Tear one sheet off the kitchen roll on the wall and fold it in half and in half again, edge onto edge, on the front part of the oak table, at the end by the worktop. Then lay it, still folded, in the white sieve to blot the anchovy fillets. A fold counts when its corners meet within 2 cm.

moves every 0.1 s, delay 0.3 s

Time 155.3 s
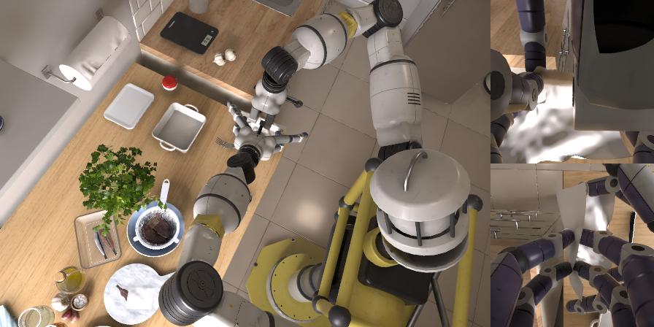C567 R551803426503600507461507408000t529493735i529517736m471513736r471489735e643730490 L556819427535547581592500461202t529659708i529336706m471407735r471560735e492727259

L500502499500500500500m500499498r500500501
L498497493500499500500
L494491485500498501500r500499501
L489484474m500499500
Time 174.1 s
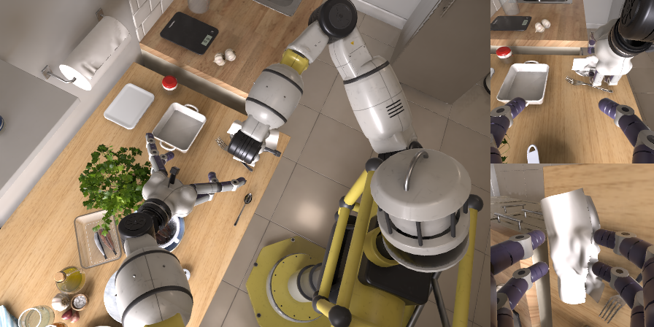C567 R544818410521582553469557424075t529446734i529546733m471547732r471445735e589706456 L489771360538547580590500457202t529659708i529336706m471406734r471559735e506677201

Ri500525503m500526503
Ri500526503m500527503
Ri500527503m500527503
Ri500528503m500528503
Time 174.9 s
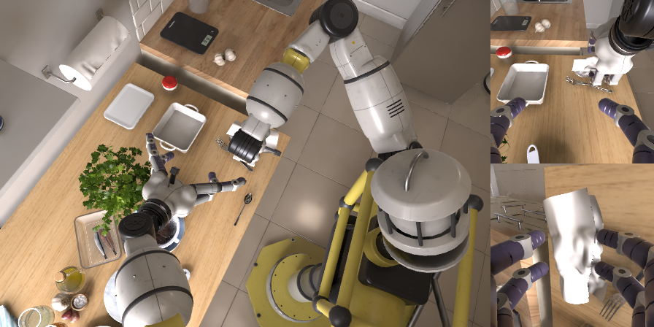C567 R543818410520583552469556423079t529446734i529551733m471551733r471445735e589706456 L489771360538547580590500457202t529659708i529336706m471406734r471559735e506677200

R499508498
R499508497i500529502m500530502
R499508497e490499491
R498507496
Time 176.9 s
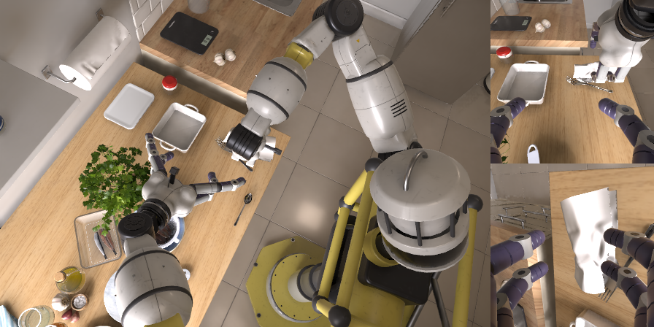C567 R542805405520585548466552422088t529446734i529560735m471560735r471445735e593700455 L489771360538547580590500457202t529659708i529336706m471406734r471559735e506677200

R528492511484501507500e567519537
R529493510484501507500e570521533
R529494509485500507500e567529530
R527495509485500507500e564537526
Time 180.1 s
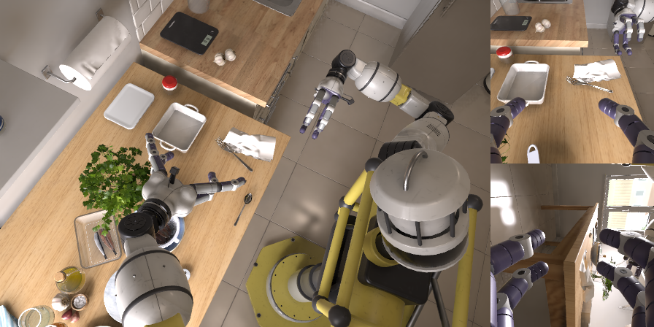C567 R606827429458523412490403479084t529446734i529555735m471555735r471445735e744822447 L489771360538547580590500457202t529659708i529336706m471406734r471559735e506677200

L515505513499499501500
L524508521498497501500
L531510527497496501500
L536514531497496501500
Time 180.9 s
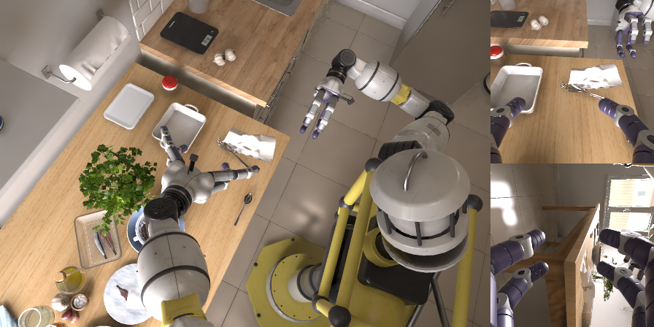C567 R606827429458524412490403478084t529446734i529555735m471555735r471445735e744821448 L500776370535550580592499461202t529659708i529336706m471406734r471559735e509675210

L540515534498496501500m500501500
L540514534498496502500
L541515534498495502500
L540514534498495501500
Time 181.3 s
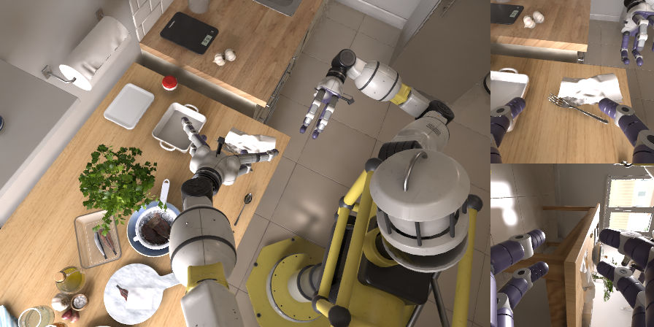C567 R606827429458524412489403478084t529446734i529555735m471555735r471445735e744821448 L518783388528555579595499468202t529659708i529336706m471406734r471559735e513673224

L540514534498495501500
L538515533498496501500
L538518532498497501500
L529528528499497501500
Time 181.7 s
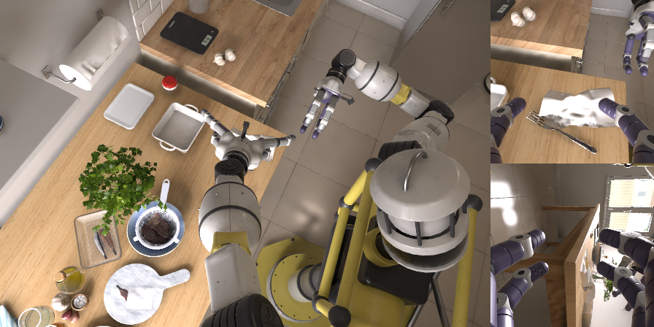C567 R606827429458524412489403478084t529446734i529555735m471555735r471445735e744821448 L533789401522558578596499473202t529659708i529336706m471407734r471559735e518674240

L519538521
L507538510
L500531502502500500500e455549501
L499521497
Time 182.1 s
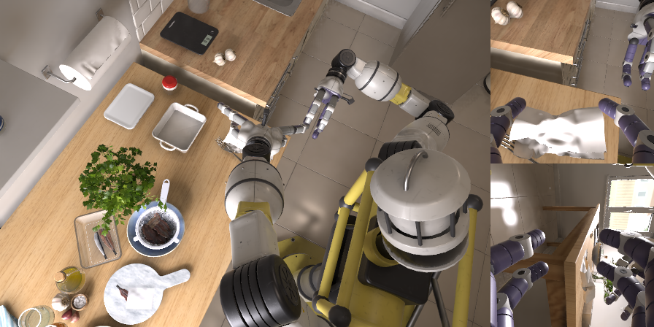C567 R606827429458524412490403478084t529446734i529555735m471555735r471445735e744821448 L548797416517562577598499479202t529659708i529336706m471407734r471559735e525678258

L498516496
L496514495
L498513495
L498512496
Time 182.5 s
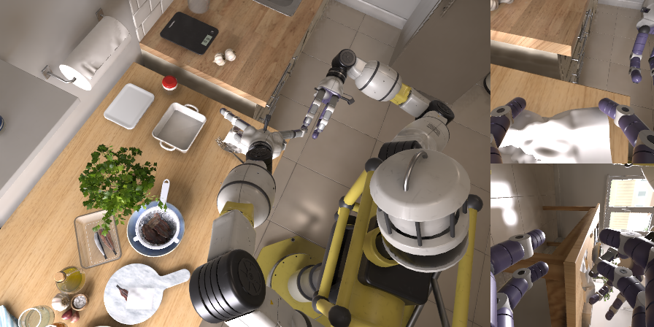C567 R606827429458524412490403478084t529446734i529555735m471555735r471445735e744821448 L551813420515562577598501480202t529659708i529336706m471407734r471559735e510695260

L498510496
L499506498
L501504499
L504504501499503501500r500502500
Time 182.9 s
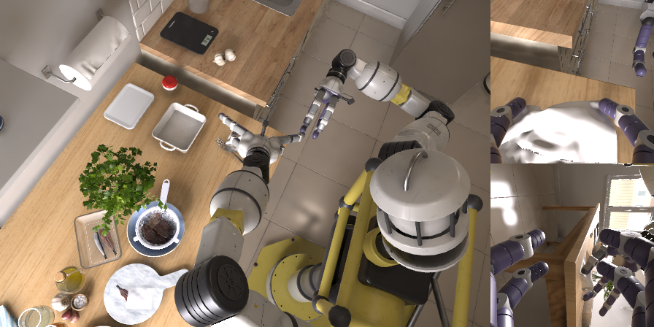C567 R606827429458524412489403478084t529446734i529555735m471555735r471445735e744821447 L550818418515562577598500480202t529659708i529336706m471407734r471559735e503703259

L508504503499506501500m500500501
L511504505500507501500r500505500
L513504506500507501500m500502502r500508501
L513504506500507500500m500504502r500512502
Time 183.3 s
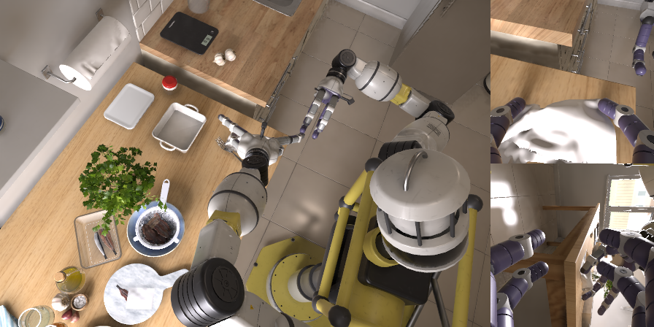C567 R606827429458524412489403478084t529446734i529555735m471555735r471445735e744821447 L550819417516561577598499480202t529659708i529336706m471406734r471558734e502704258

L514504506500507500500m500506501r500512501
L512504505500507500500m500507500r500511501
L510503504500506500500m500501499r500498500
L507497503m500499498r500493500
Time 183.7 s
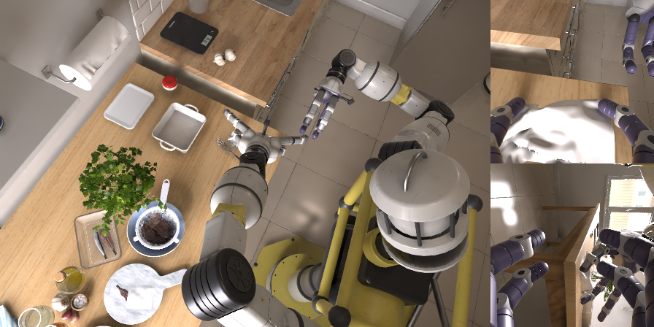C567 R606827429458524412490403478084t529446734i529555735m471555735r471445735e744821448 L555819420524561575595500469202t529659708i529336706m471405735r471559734e508700263

L503489501m500497498r500490500
L499480497m500498499r500495500
L496477491m500499501r500501500
L494480486r500504500
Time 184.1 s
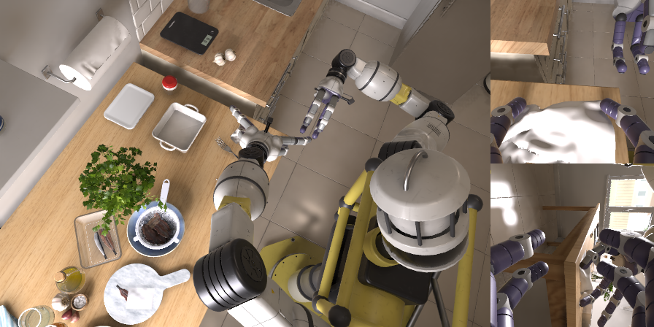C567 R606827429458524412489403478084t529446734i529555735m471555735r471445735e744821448 L559818421530561573592500462202t529659708i529336706m471407734r471560734e513697267

L492483483m500501501
L491483482
L491484482499501500500
L492487485r500501500
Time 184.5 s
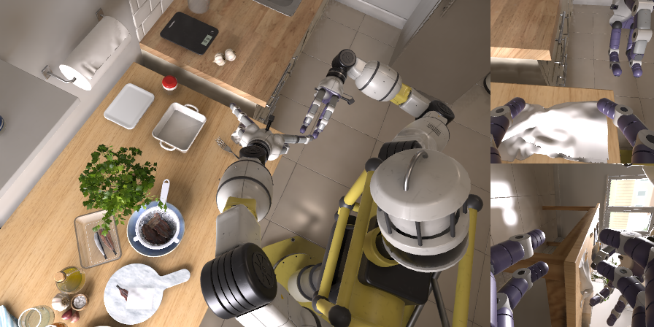C567 R606827429458524412490403478084t529446734i529555735m471555735r471445735e744821447 L557810418530561573593500462202t529659708i529336706m471405734r471557734e517689262

L495491489
L497495494
hold
hold
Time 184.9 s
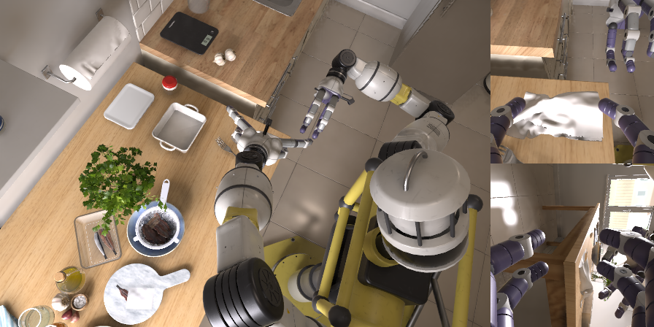C567 R606827429458524412490403479084t529446734i529555735m471555735r471445735e744821447 L554803410530561573592500462202t529659708i529336706m471406734r471559734e518681254

hold
hold
hold
Li500514511m500517502r500517500
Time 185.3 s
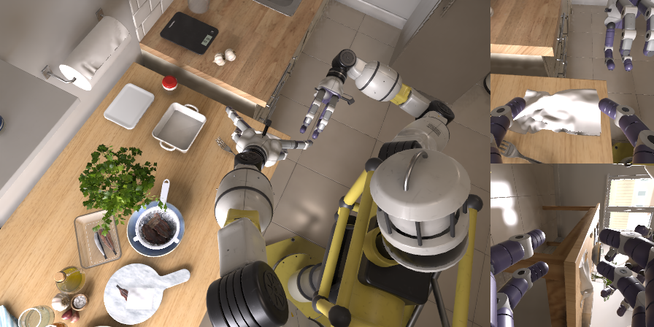C567 R606827429458524412490403478084t529446734i529555735m471555735r471445735e744821447 L553802408530562573592500462202t529659708i529336706m471406734r471559734e520679253

Li500515512
Li500515512m500517502r500517500
Li500516511m500514502r500517499
Li500516510m500513501r500517498
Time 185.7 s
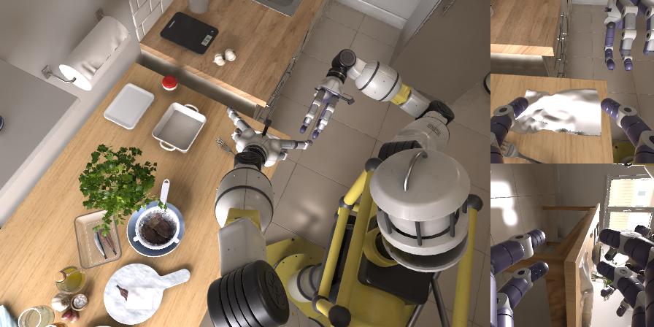C567 R606827429458524412489403478084t529446734i529555735m471555735r471445735e744821447 L553802408530562573592500462202t529659708i529339709m471410735r471563735e520679253

Li500516509m500513501r500516498
Li500517509m500513501r500512499
Li500514507m500512501r500508500
Lt500499501i500510504m500512501r500507500
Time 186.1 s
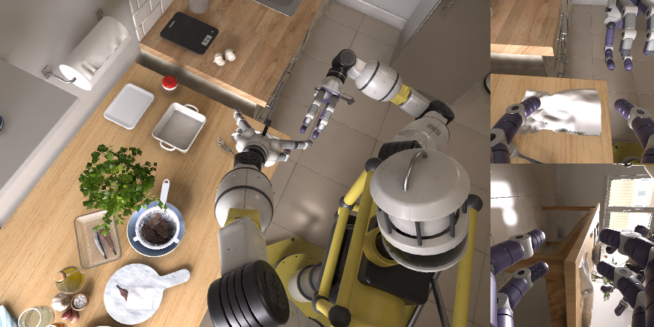C567 R606827429458524412490403478084t529446734i529555735m471555735r471445735e744821447 L553802408530562573592500461202t529659709i529363726m471433738r471590733e520679253

Li500506502m500512500r500507500
Li500505501m500513500r500507500
Lt500499501i500505501m500513499r500507499
R499499500t500506500i500494500m500493500r500506500 L498500501i500505501m500512499r500507499
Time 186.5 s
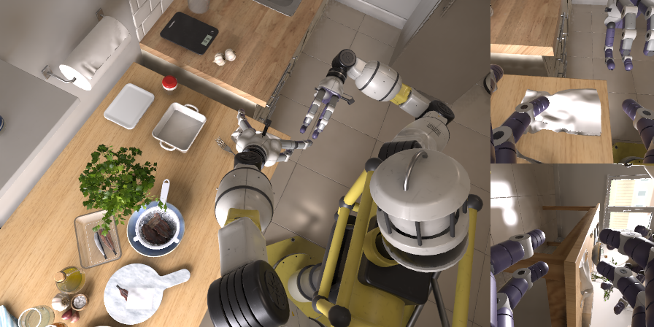C567 R606827429458524412490403478084t529446734i529555735m471555735r471445735e744821447 L553802408530562573592500462202t529658709i529380734m471449739r471602733e520679253

R494493499503500499500t500512500i500488500m500487500r500512500 L491501503501502499500i500506501m500512499r500506499e491508500
R488486498506500497500t500512500i500488500m500487500r500512500 L482503506502504498500t500499501i500506501m500512499r500505500
R480477497509500495500t500512500i500487500m500487500r500512500 L475504509502506496500i500506501m500512499r500505500
R476470496511500494500t500512500i500487499m500487499r500513499e484475532 L473504511503507496500i500506501m500512498r500505499
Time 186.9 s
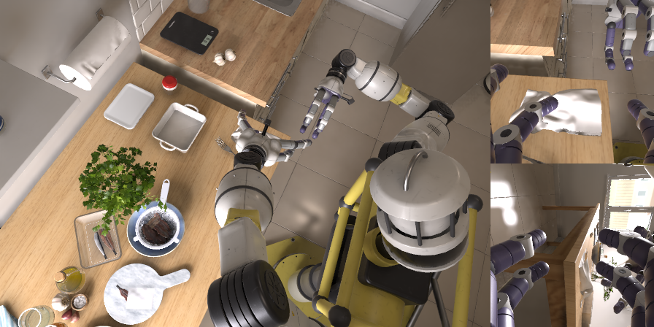C567 R606826429458524413489403478077t529449734i529552735m471551735r471448735e744821448 L553802409531562573592500461202t529657710i529387736m471465738r471611732e520679253

R473467496513500494500t500512500i500487500m500487500r500512500e479471536 L471504512503507496500i500506500m500512497r500506498
R471466495513500494500t500512500i500488500m500487500r500512500e475467537 L469505511503507496500i500505500m500509498r500506498
R469468494513500494500t500512500i500488500m500488500r500512500e472462538 L471503512504507496500i500505500r500505499
R467473494513500494500t500510500i500488500m500494500r500512500e468459538 L472505512504506496500i500506500r500504499
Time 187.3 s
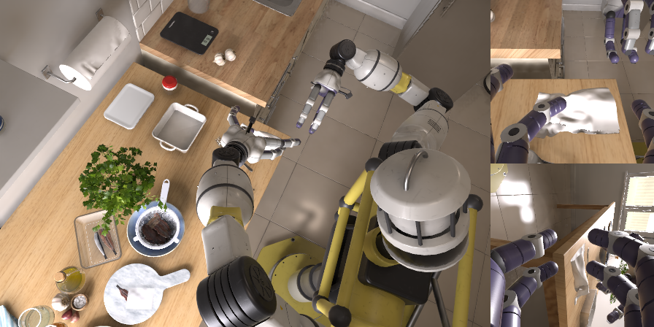C567 R597817428461540417482409464043t529467734i529535735m471534735r471464734e739812458 L543803412541558571588497452202t529656711i529395737m471480736r471618732e515686255

R462483494512501494500t500505500i500494500m500494500r500505500 L471506512503505496500i500506500r500504499
R459491493512501495500t500502500i500496500r500505500 L472505512503505496500t500500501i500506500r500504499
R458497493512501495500t500503499i500495498m500493498r500505498 L478509510503504497500i500506500r500504499
R459500493511501495500t500501500i500499500m500498500r500501500 L486515508503503498500t500501500i500506500r500504499
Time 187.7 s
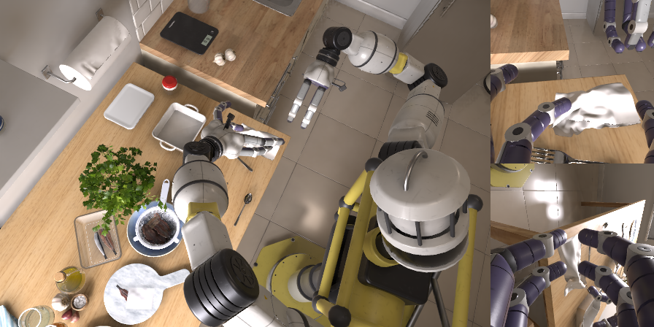C567 R584805426467561428474421445013t529481734i529520735m471522735r471479735e725795475 L530805416552552568581494442202t529656711i529403737m471487735r471624730e508697261

R459499493512501496500r500500501 L495516506t500504497i500506500r500504499
R459500494512501496500r500499501 L500515503t500505497i500506500r500504499
R460501494512501495500t500499500m500501500 L502509501t500504497i500505499
R459504494512501495500 Lt500505496i500505499
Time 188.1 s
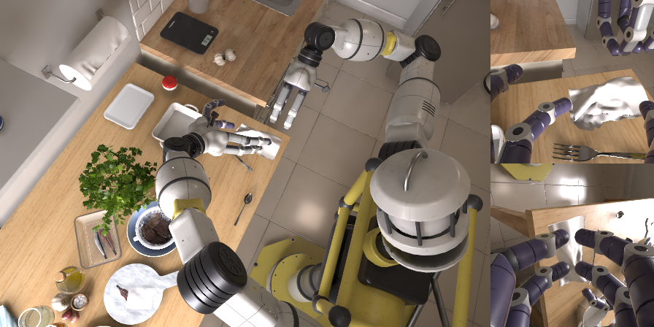C567 R568804423473574439468433433008t529483734i529517734m471516734r471483734e705770488 L523808420559548565576492436202t529657712i529409737m471487735r471629728e504711267

R465515496509501497500 Lt500506494i500505499
R475526498505501500500 Lt500504496i500505499
R484530500 Lt500502498i500504499
R491528502
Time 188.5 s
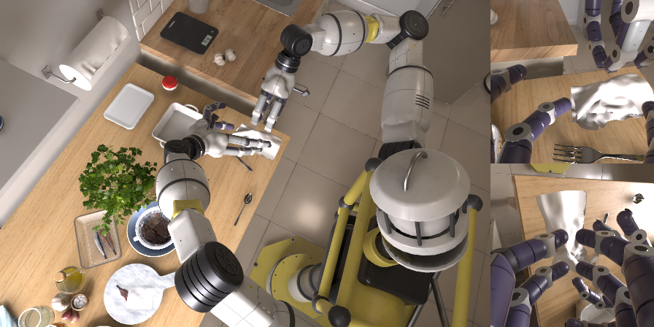C567 R549806419481587455462451421010t529482734i529518735m471518735r471482735e679748494 L523812420559547566577493436202t529664706i529417736m471487735r471633727e502714267

R497520502 L499500500
R500514502
R501511501
R501510500
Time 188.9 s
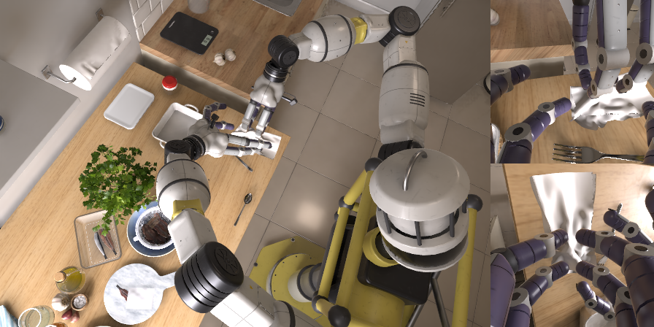C567 R542817419481589457462453420010t529482734i529518735m471518735r471482735e669745494 L523812421559547566577493436202t529667703i529422735m471487735r471633727e502714267

R500506501
R500502501
hold
Rt500498501
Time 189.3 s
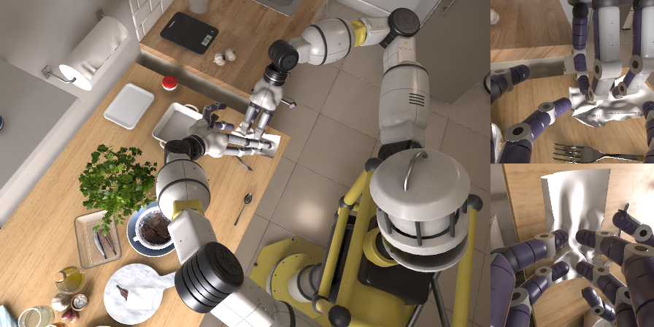C567 R542822419480588457462453420009t529483734i529518735m471518735r471482735e670747495 L523812421559547566577493437202t529668703i529422735m471487735r471633727e502714267

Rt500498502
L500501500
Rt500497502 L499505499
L498509499
L499512499
Rt500496501 L500511499
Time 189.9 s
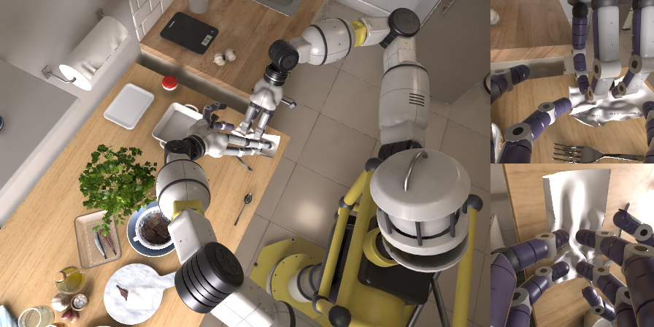C567 R542822419480588457462453420008t529484734i529518735m471518735r471482735e670747495 L523812421559547566577493437202t529668703i529422735m471487735r471633727e502714267

L502508498
L503504496
Rt500496502 L505502495
Rt500495502 L506500494
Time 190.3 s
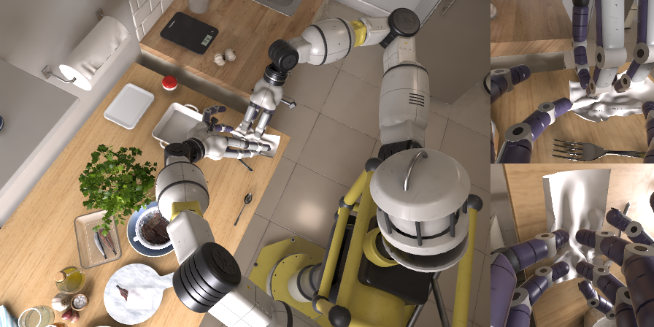C567 R542822419480588457462453420009t530484734i529518735m471518735r471482735e670747495 L522817420559547566577493437202t529668703i529422735m471487735r471633727e501717267

L505500492
L504500491
L503500490
L502500489
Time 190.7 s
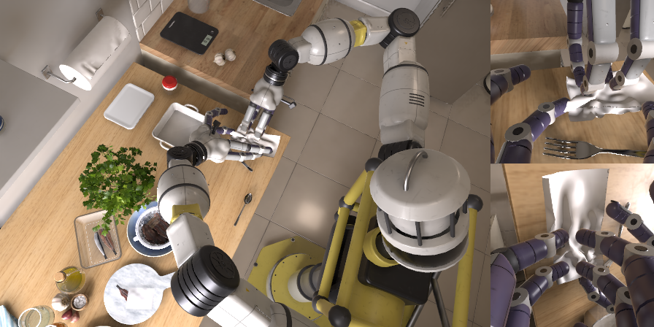C567 R542822419480588457462453420009t530483734i529518735m471518735r471482735e670747495 L525818418558547566577493437202t529667703i529422735m471487735r471633727e500716265

Rt500495502 L501499489
L500499488
L500499488
Rt500494502 L500500488
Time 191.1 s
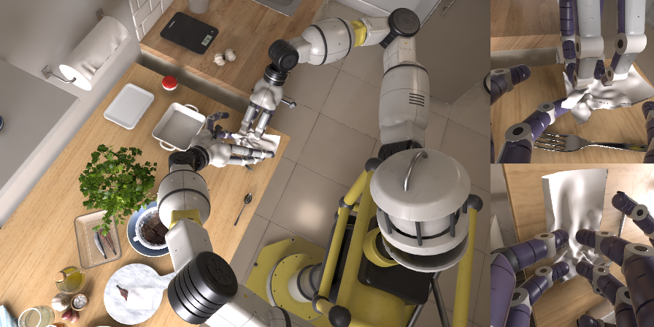C567 R542822419480588457462453421009t530483734i529518735m471518735r471482735e670747495 L526818413558547566577493437202t529667703i529422735m471487735r471633727e499714262

L500499490
L499499492
hold
L500500499
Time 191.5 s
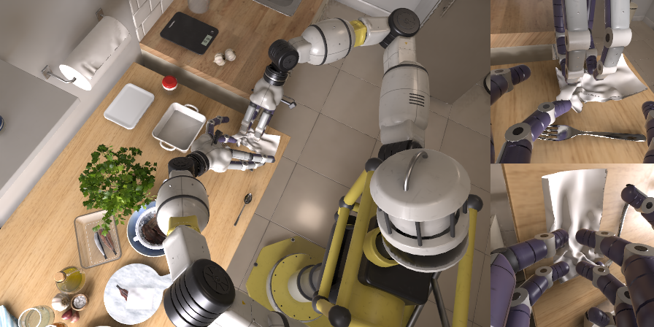C567 R542822419480588457462453421009t530483734i529518735m471518735r471482735e670747495 L526817408558547566577493437202t529667703i529422735m471487735r471633727e497712257

hold
hold
Rt500494502 L497498500
L494497500
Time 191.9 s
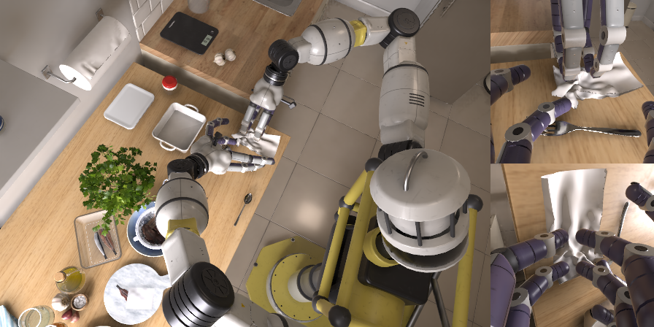C567 R542822419480588457462453421009t530483734i529518735m471518735r471482735e670747495 L526817406558547566577493437202t529667703i529422735m471487735r471633727e497711255

L491494499
L489492499
L487488499
L489485499
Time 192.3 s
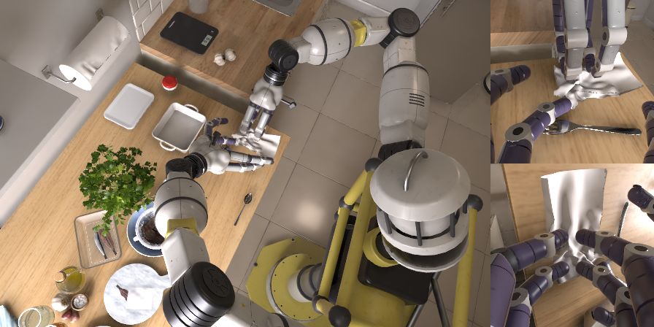C567 R542822419480588457462453421010t530482734i529518735m471518735r471482735e670747495 L525816406559547566577493437202t529667703i529422735m471487735r471633727e497711255

L492483499
L494484500
Rt500494503 L497490501
L499497501
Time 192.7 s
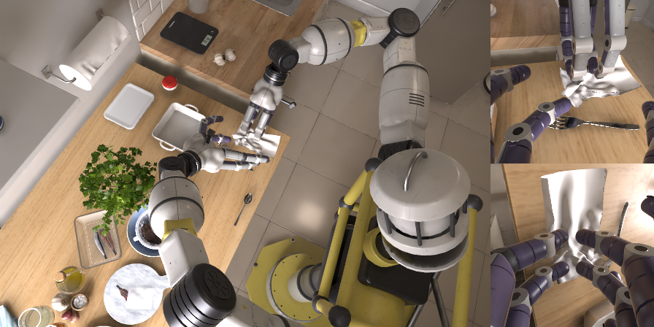C567 R542822419480588457462453421010t530482734i529518735m471518735r471482735e670747495 L520810405559547566577493437202t529667703i529422735m471487735r471633727e498708254

L500501500
hold
Rt499493502 L500500500
hold
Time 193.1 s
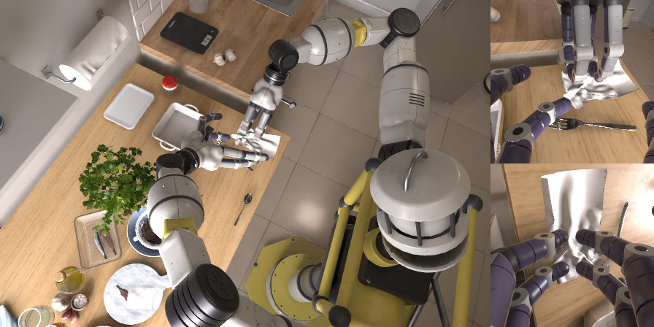C567 R542822419480588457462453421009t530483735i529518735m471518735r471482735e670747495 L519807406559547566577493437202t529667703i529422735m471487735r471633727e499706254

hold
Rt500493502 L512501500496499504500
L523503499493497508500
L528506499495497507500
L522512497498499504500
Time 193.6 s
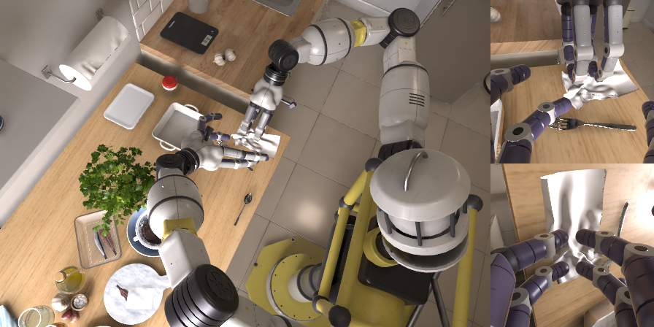C567 R542822419480588457462453421010t529482734i529518735m471518735r471482735e670747495 L519807405558548566577493437202t529667703i529422735m471487735r471633727e499706254

L512518498
Rt500495503 L507518500
L504515500
L501513500
